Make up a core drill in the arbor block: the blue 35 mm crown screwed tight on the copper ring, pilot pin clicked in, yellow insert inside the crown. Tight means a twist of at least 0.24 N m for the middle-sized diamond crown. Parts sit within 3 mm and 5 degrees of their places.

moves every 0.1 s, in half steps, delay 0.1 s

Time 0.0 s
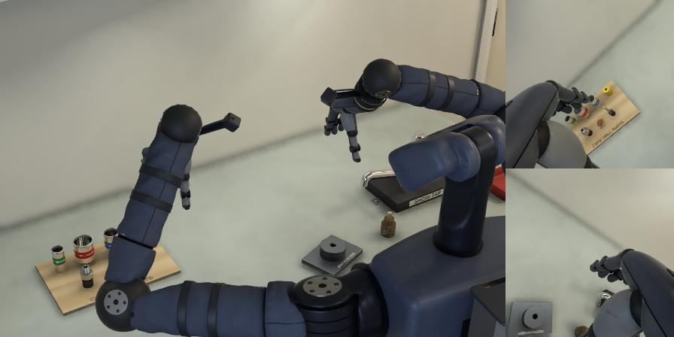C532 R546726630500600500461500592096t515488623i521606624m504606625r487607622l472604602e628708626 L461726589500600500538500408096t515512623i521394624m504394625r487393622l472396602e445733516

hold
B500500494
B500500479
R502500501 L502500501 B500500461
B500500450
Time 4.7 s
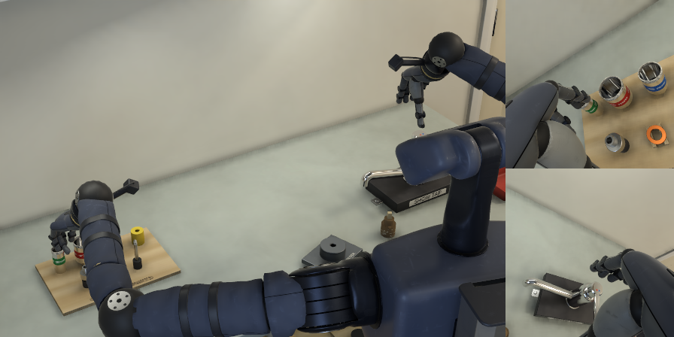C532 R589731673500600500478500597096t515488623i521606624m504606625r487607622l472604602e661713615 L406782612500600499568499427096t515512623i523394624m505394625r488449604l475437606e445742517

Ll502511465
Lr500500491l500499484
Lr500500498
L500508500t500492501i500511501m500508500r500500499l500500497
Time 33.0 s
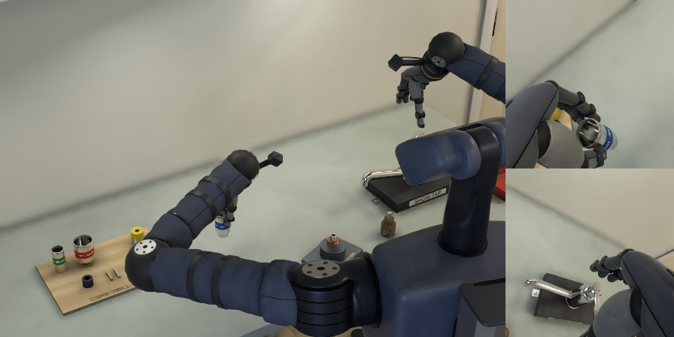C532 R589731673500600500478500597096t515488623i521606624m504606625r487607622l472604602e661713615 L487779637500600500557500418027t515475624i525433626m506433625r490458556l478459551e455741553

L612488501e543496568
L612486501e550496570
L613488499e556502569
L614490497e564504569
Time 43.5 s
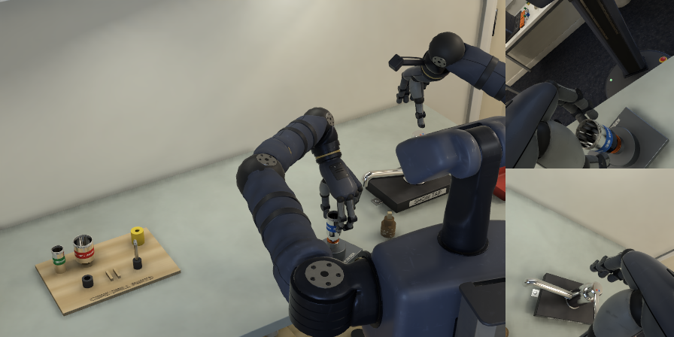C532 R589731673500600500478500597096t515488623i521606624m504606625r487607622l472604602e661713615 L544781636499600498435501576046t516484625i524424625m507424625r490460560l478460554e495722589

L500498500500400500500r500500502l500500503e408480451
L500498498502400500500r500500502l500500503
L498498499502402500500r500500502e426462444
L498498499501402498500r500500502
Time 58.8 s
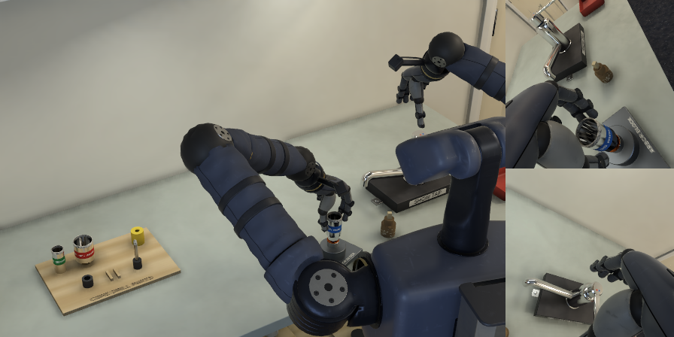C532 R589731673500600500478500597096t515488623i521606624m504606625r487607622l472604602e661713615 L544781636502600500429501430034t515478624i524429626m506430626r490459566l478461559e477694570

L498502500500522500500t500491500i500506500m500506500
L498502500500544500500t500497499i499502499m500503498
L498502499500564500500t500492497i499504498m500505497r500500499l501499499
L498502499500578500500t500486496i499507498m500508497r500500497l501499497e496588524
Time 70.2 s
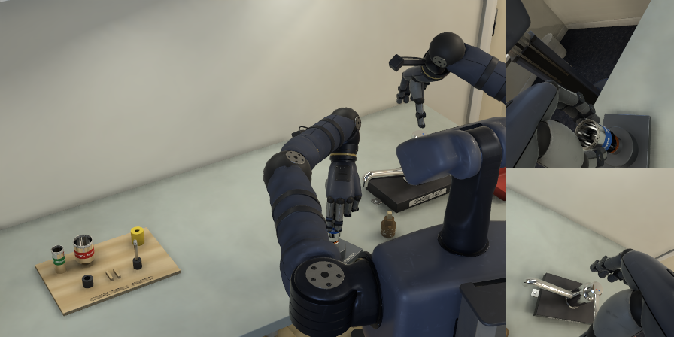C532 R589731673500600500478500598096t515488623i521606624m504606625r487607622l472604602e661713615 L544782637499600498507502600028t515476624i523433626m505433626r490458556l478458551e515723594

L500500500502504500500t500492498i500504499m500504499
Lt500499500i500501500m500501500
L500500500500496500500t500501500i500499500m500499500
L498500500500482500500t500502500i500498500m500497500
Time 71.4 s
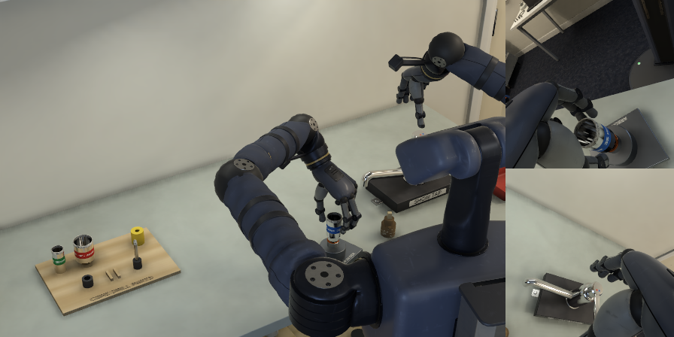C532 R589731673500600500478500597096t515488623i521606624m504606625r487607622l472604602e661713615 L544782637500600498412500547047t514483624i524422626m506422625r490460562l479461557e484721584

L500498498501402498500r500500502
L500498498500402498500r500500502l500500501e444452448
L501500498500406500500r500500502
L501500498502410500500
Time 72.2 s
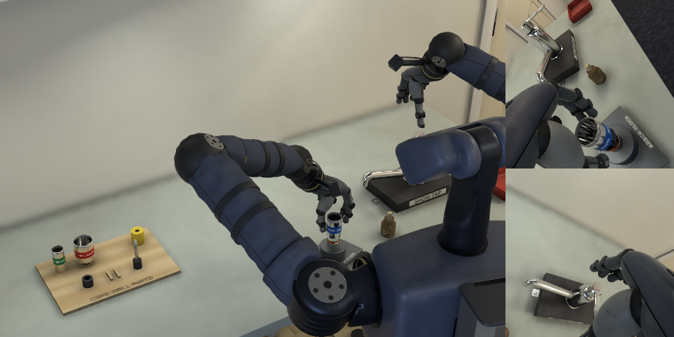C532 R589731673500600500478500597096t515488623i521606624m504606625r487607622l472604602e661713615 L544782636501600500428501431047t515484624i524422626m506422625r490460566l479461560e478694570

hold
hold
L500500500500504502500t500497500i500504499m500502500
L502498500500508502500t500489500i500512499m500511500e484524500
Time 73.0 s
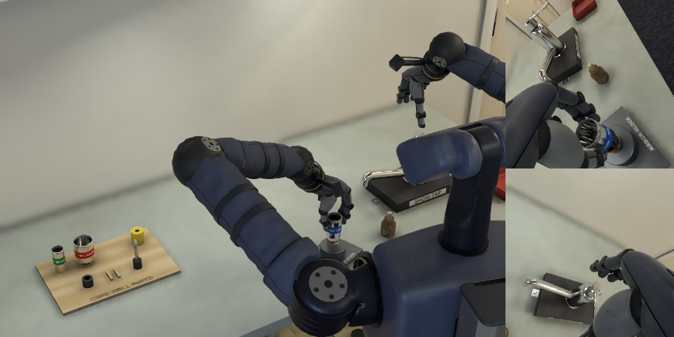C532 R589731673500600500478500597096t515488623i521606624m504606625r487607622l472604602e661713615 L544782636501600500421501439029t515476625i525432626m507432626r490460566l479461560e472706570

L498502499500576498500t500486496i499505498m500503497r500500497l501500497e495584520
L500500500500586500500t500489497m500505498r500500497
L500500500500594500500t499489497i499509498m500507498r500500497l501499497e544552547
L500500500500596500500r500500497
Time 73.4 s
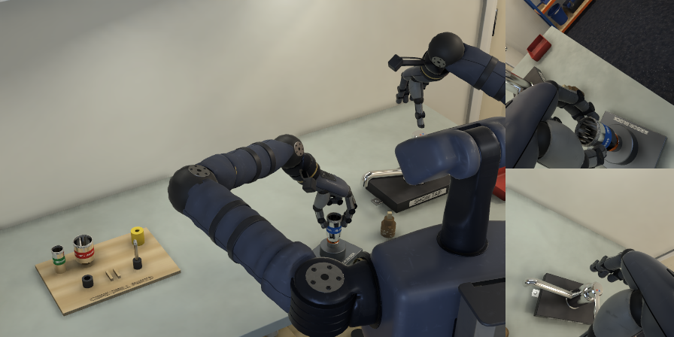C532 R589731673500600500478500598096t515488623i521606624m504606625r487607622l472604602e661713615 L543782636501600499400501493029t516473624i524430625m506430625r490460563l479461557e475721577

L500500500500596500500r500500497l500500498e575524554
L500502498500596500500r500500497l500500498
L500502498500596502500
L500500498500596502500r500499498l500499498e597502544
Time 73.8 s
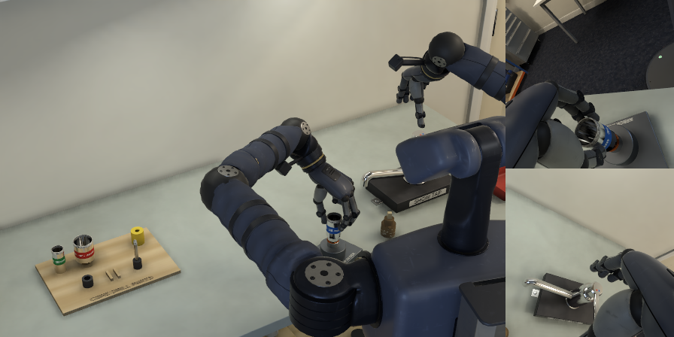C532 R589731673500600500478500597096t515488623i521606624m504606625r487607622l472604602e661713615 L544782637501600499420502560028t514474624i524432625m506431625r490460559l479460554e492726588

L500500498499596502500e599490533
L500500498499596502500
L500500498500588502500i499506499r499499498l500499499
L500500498500570502500e550492510
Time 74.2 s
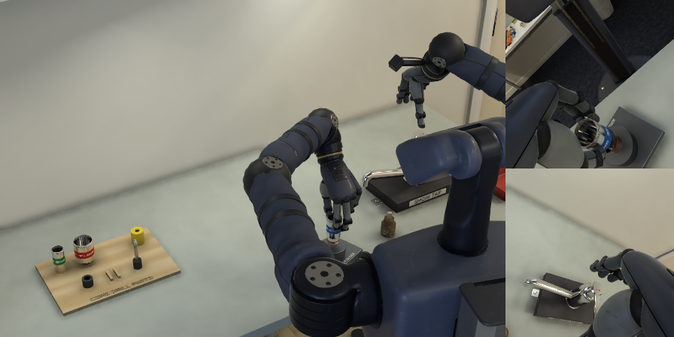C532 R589731673500600500478500598096t515488623i521606624m504606625r487607622l472604602e661713615 L544782637500600498479502598028t514475624i524432625m506432625r490459558l479459552e511725594

L500500498500548502500
L500500498500522500500t502487497r500498499
L498500499500506500500
hold
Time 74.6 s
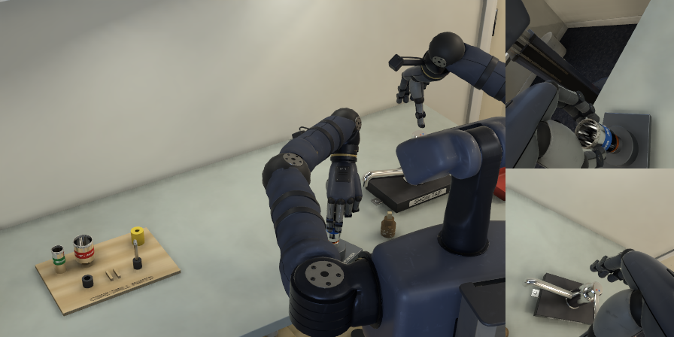C532 R589731673500600500478500597096t515488623i521606624m504606625r487607622l472604602e661713615 L544782637499600499508501600028t515475624i524433625m506432625r490457556l478458551e515724594

hold
L498500499500502500500t500492498i500503499m500502499e505492503
L498500499500504500500t500499500i500501500m500501500
L500500498500496500500t500501500i500498500m500499500
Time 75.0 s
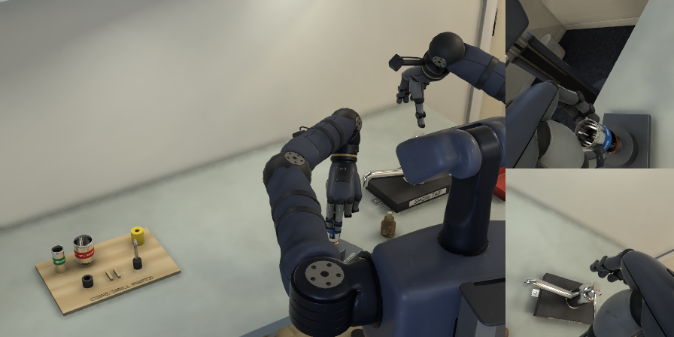C532 R589731673500600500478500597096t515488623i521606624m504606625r487607622l472604602e661713615 L544782637499600498510502600030t514476624i524432625m506432625r490457556l478458551e515723594

L500500500500480500500t500502500i500497500m500497500
L500500500500448500500t500503500i500496500m500496500
L500500498500420500500t500506500i500493500m500493500r500501502l500501502e444504489
L498500499500406500500t501505500i500494500r500502504
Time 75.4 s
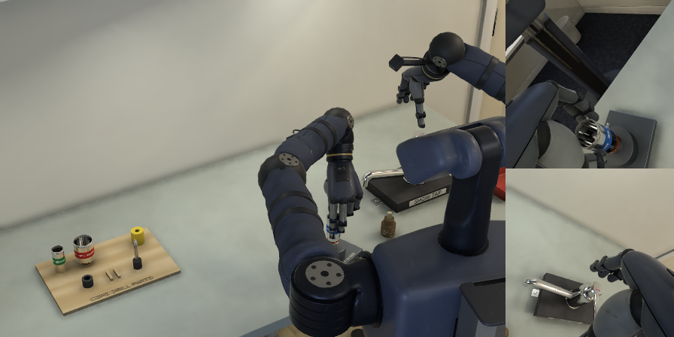C532 R589731673500600500478500597096t515488623i521606624m504606625r487607622l472604602e661713615 L544782636499600498474501597039t514480624i524427625m506427625r490457556l478459552e509724593

L498500500502402500500r500503505l501502505e409496475
L498500500501400498500i500498500r500501506l500501504
L500498498500400498500l500500503e400484455
L500498498500402498500r500499503l500500502
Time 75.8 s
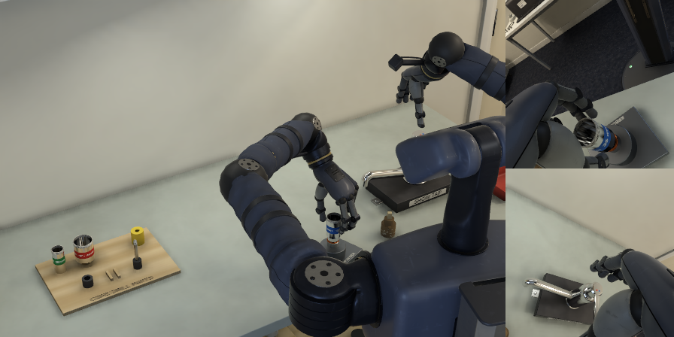C532 R589731673500600500478500597096t515488623i521606624m504606625r487607622l472604602e661713615 L544783636500600498416501555045t515483624i524423625m506423625r490459563l478460557e489722586

L500496500502402500500r500500502
L500498500502402500500r500500502l501500502e426466444
L500498500501402498500
L501498498501404498500e464432453
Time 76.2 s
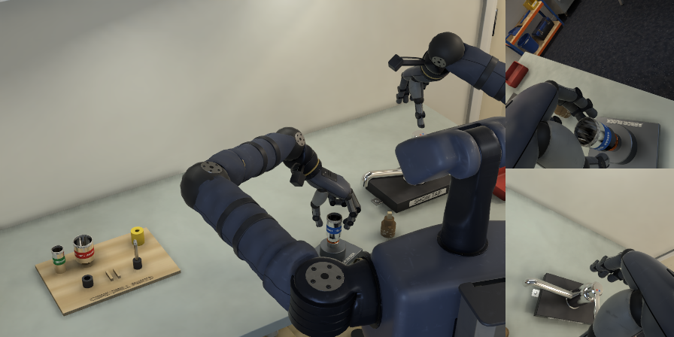C532 R589731673500600500478500598096t515488623i521606624m504606625r487607622l472604602e661713615 L543782637500600498400500494046t515483624i524423625m506423625r490459565l479460559e477718578

L503498497501408498500r500501501l500501501
L502498500502422500500
L502498500502440500500e534416489
L502498500502464500500
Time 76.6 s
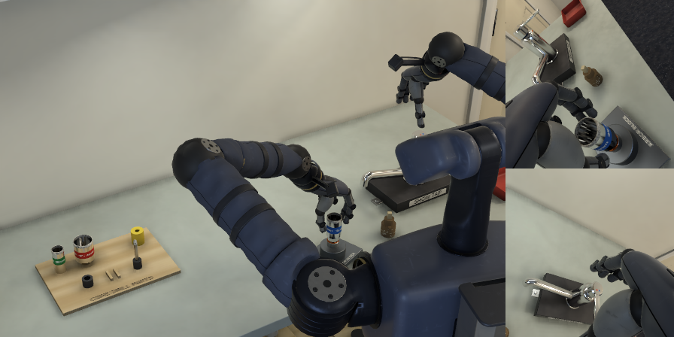C532 R589731673500600500478500597096t515488623i521606624m504606625r487607622l472604602e661713615 L544782636501600500423501437046t515483624i524423625m506423625r490460567l479461560e474701571

L500500500500486500500
hold
hold
L500500498500502500500t500498500i500502500m500501500e487516499
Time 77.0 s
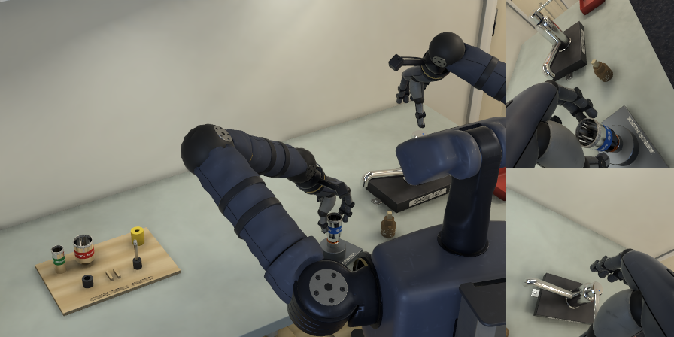C532 R589731673500600500478500597096t515488623i521606624m504606625r487607622l472604602e661713615 L544782636502600500430501429046t515483624i524423625m506423625r490460567l478461560e479694570

L502500500500506500500t500489500i500510500m500510500e477528497
L500500500500512500500t500488500i500511500m500511500e471544499
L498500500500522500500t500490500i500511500m500511500
L500500500500544500500t500500499i500499500m500499500r500500499e461592501
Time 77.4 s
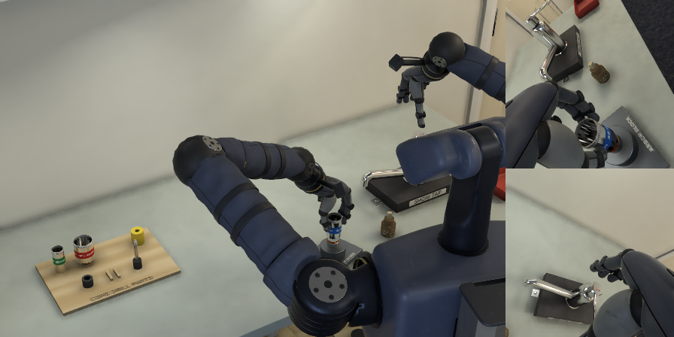C532 R589731673500600500478500597096t515488623i521606624m504606625r487607622l472604602e661713615 L544782636502600500423501436029t516476625i524432626m507432626r490460567l478461560e473702570

L500502500500566500500t500495498i499501499m500500499r500500498l501499498e472614511
L496502499500580498500t500488497i499503499m500502498r500500497l501500497
L498500500500588498500i499505499m500504498r500500497l501500497
L502500500500592500500t499489498i499509498m500508498r500500497l501500497
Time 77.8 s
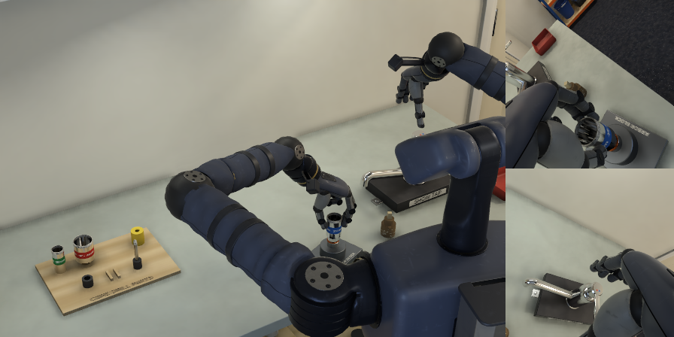C532 R589731673500600500478500597096t515488623i521606624m504606625r487607622l472604602e661713615 L543782636502600499403501478029t516473624i524430626m506430625r490460564l479461558e470719572

L504500499500594500500r500500497e567526554
L501500498500594500500r500500497l500500498
L500500498500594502500t500488497i499507498r500500497l500500498
L500500498500584502500l500500498
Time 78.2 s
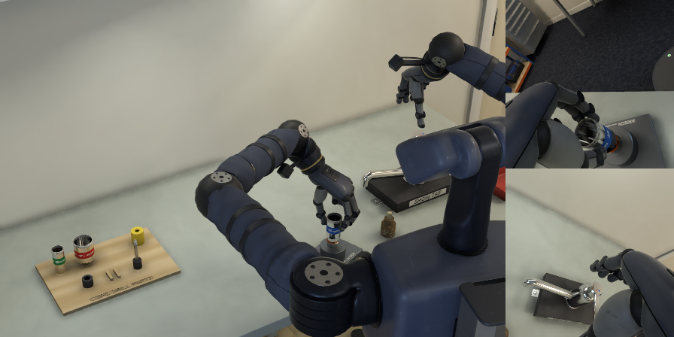C532 R589731673500600500478500598096t515488623i521606624m504606625r487607622l472604602e661713615 L544782637501600498415502553028t515475624i524432625m507431625r490460560l479461554e487728585

L500500498500566502500t501487497i499506499r500499497l500499498e568498533
L500500498499542502500
hold
L500500498500504500500r499499499l500499499
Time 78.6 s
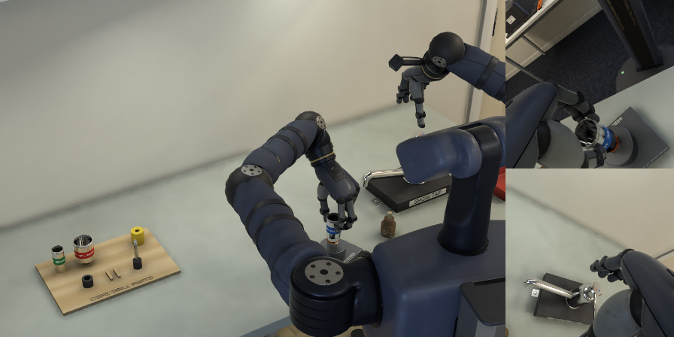C532 R589731673500600500478500597096t515488623i521606624m504606625r487607622l472604602e661713615 L544782637500600498437502578028t515475624i524432625m506432625r490460557l479460552e497728590

hold
Lt501487497r500499499
L500500498500502500500t500494499i500503499m500503499
L500500498500504500500t500501500i500499500m500499500r500501500
L500500498500500500500t500502500i500498500m500498500l500501501
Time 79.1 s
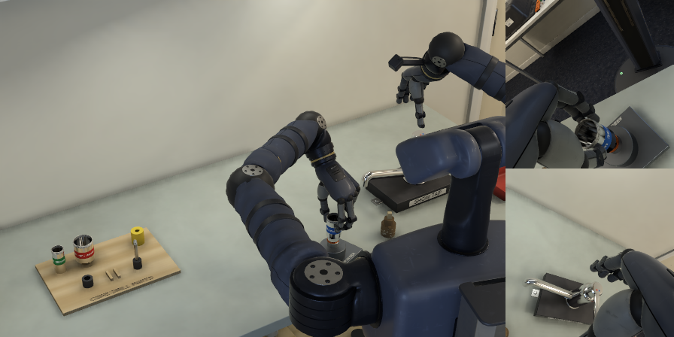C532 R589731673500600500478500597096t515488623i521606624m504606625r487607622l472604602e661713615 L544782636500600498438502579029t515476624i524432625m506432625r490459556l478459551e497728590

L498500500500490500500t500502500i500497500m500497500
L498500500500460500500t500503500i500496500m500496500
Re500500500 L498500499500424500500t500506500i500493500m500493500r500500502l501500502e423494463
L498498499500400500500i500494500r500499504l501501504
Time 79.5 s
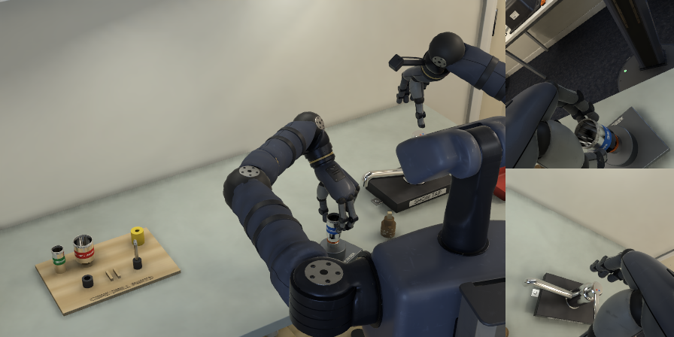C532 R589731673500600500478500597096t515488623i521606624m504606625r487607622l472604602e661713615 L544782637500600498429501570035t515478624i524429625m506428625r490460557l478460552e494728589

L498498499500392500500r500500504l500501503e405482441
L500496498502394500500
L500498498502396500500r500500502l500500502e432462443
L500498500501406498500r500500502
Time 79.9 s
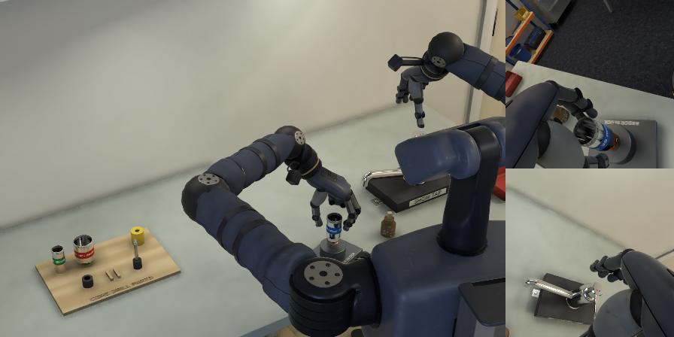C532 R589731673500600500478500597096t515488623i521606624m504606625r487607622l472604602e661713615 L543782636500600498400500492046t515483624i524423625m506423625r490460561l478461556e472722574

L502498500501420498500r500500502e480434470
L502498500502430500500r500500502l501500502e504414483
L502498500502438500500r500500502
L502500500502444500500r500500502e534412496
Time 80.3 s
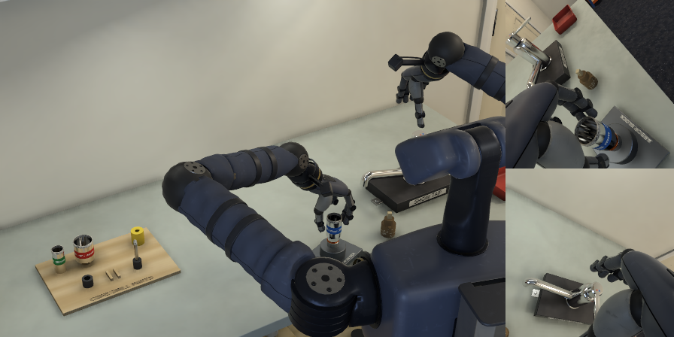C532 R589731673500600500478500597096t515488623i521606624m504606625r487607622l472604602e661713615 L543782636501600500421501439046t515484624i524423625m506423625r490460564l479461558e471706570

L500500498500448500500l500500501e537428501
L500498498498452499500r500500501e523462503
L502500500500450498500e503502503
L500502500500438500500e490540511
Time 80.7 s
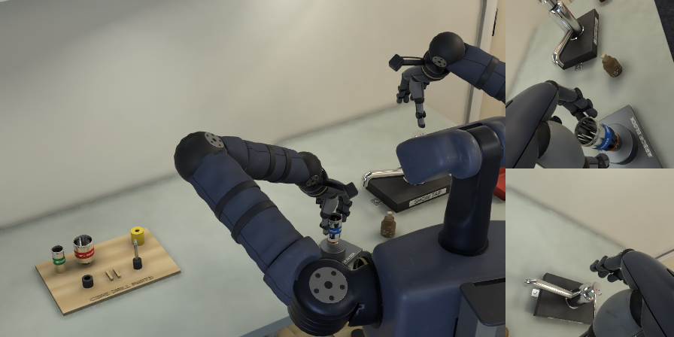C532 R589731673500600500478500597096t515488623i521606624m504606625r487607622l472604602e661713615 L544782636502600500449501414046t515484624i524423625m506423625r490460566l479461560e475697570

L499500502500422500500e491564521
L499496504502408500500
L500498502500398502500
L504498499500394502500
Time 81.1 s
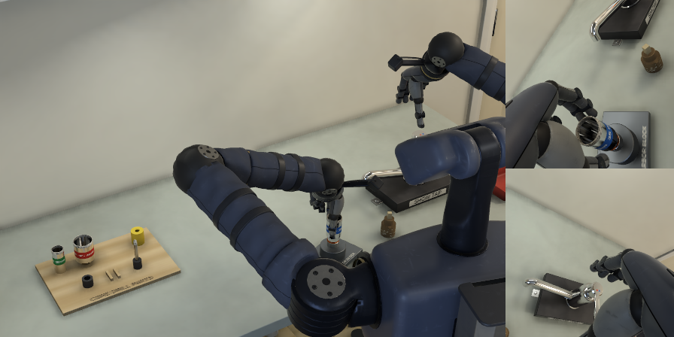C532 R588731673500600500478500597096t515488623i521606624m504606625r487607622l472604602e661713615 L543782636502600501498501400046t515484624i524423625m506423625r490460566l479461560e476706574

L504500499500394502500
L500502500498394500500e589508550
L498502499498392500500
L501500498498402500500e580506534
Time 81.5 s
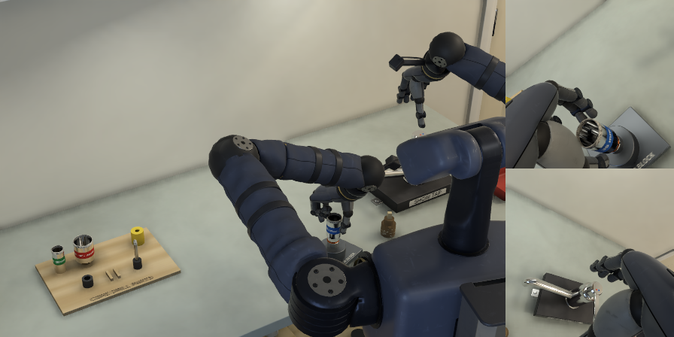C532 R589731673500600500478500598096t515488623i521606624m504606625r487607622l472604602e661713615 L544782636501600502569501428046t515484624i524423625m506423625r490460566l479461560e492707585

L503500497498420500500
L502498500499446502500
L501500498498474500500
hold
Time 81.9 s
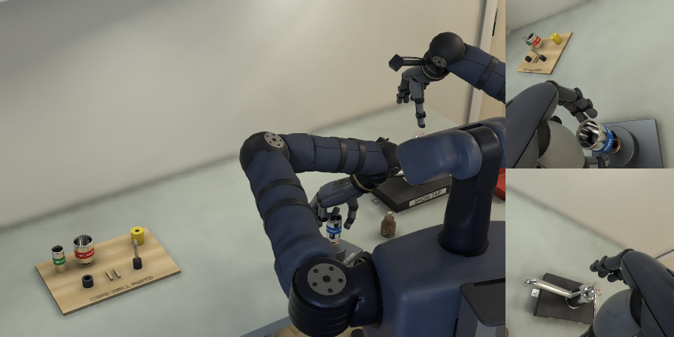C532 R589731673500600500478500598096t515488623i521606624m504606625r487607622l472604602e661713615 L544782636499600502598502481046t515484624i524423625m506423625r490460566l479461560e505710590

L498500499500500500500
L500500500
L500500500500502500500t500493500i500507500m500507500
L500500500500504500500t500488500i500512500m500512500
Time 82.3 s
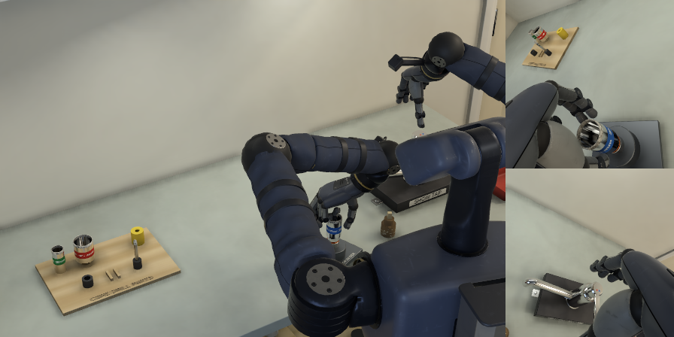C532 R589731673500600500478500597096t515488623i521606624m504606625r487607622l472604602e661713615 L544782636499600502598501482046t515484624i524423625m506423625r490460566l479461560e505710590

L500500500500510500500t500489500i500512500m500512500
L500500500500516500500t500501500i499500500m500499500
L498500500500532500500t501496499i499500499m500498499r500500499l500500499
L498500500500558500500t501490497i499503498m500501498r500500497l501500497e465480484
